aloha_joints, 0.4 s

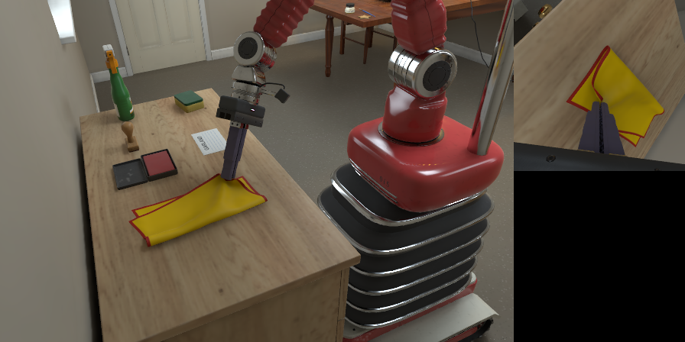R joints 6 14 124 52 27 3, 571 39 894, 43 31 -85, 68 51 53, 2. Camera 769 758 1399, -29 -78 -56, -92 39 -6
[0.107, 0.246, 2.158, 0.913, 0.467, 0.051, 0.02]

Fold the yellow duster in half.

[0.120, 0.218, 2.256, 1.148, 0.418, -0.168, 0.00]
